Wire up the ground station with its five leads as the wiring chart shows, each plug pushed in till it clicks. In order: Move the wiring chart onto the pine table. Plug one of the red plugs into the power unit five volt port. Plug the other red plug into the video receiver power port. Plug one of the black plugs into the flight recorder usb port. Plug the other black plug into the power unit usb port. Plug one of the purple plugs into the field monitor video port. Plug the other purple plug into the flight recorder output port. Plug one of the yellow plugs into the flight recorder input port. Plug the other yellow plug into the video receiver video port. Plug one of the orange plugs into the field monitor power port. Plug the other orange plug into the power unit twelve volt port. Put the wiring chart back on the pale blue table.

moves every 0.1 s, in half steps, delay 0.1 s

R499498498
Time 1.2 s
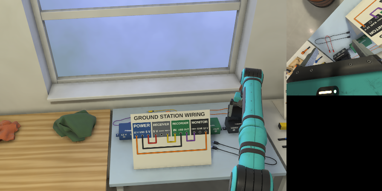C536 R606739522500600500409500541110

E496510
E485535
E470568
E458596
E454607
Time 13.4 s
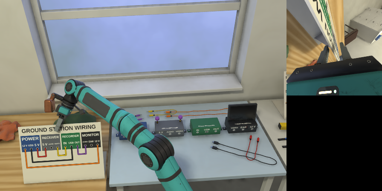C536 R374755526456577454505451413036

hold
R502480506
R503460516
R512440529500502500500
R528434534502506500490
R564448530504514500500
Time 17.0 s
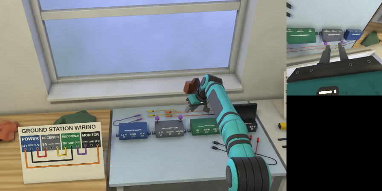C536 R551751554465589527412478458026

R635506518502526492500
R636506518501526492500
R637506517501526492500
R635506518501526490500
R633504516501528490500
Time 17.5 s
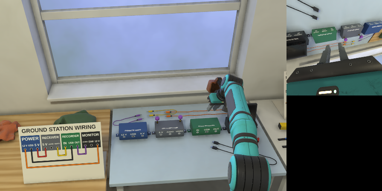C536 R581753558475591534404483476026

R636504515500528492500
R640504516500526492500
R643504517497526491500
R643506515497526492500
R639520513499530492500
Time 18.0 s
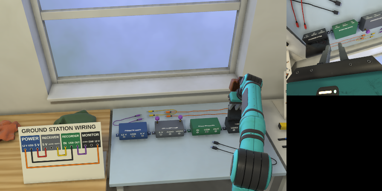C536 R611754561488592536401488496026

R630542511498530490500
R610570509498532490500
R591594507497530490500
R567612503497530490500
R547622501497528492500
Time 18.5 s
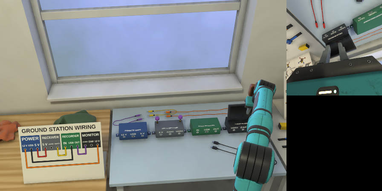C536 R635770563501593536402494519026

R533624500497528493500
R527624500496526493500
R523612500496520493500
R516598499496516495500
R510572498
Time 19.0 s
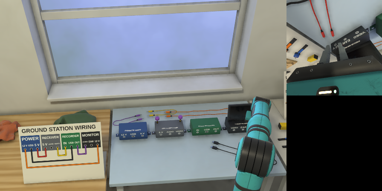C536 R641796563512594532407499536026

R505550496
R503524497
hold
hold
hold
